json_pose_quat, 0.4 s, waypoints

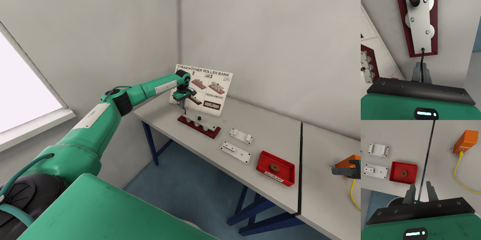R 479 -398 192, 44 4 -90, 9 -100 0, 30. L 758 266 84, 1 1 -100, -84 54 0, 4. Base. Camera 132 29 580, 68 27 -68, 37 -93 0
{"right": {"position": [0.479, -0.398, 0.192], "rotation": [0.012, -0.973, -0.042, -0.227], "gripper": 0.030}, "left": {"position": [0.758, 0.266, 0.084], "rotation": [0.005, -0.480, 0.877, 0.002], "gripper": 0.004}, "base": [0.000, 0.000, 0.000]}

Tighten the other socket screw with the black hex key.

{"right": {"rotation": [0.012, -0.973, -0.041, -0.228]}, "left": {"position": [0.762, 0.264, 0.084], "rotation": [0.004, -0.429, 0.903, -0.001], "gripper": 0.000}}
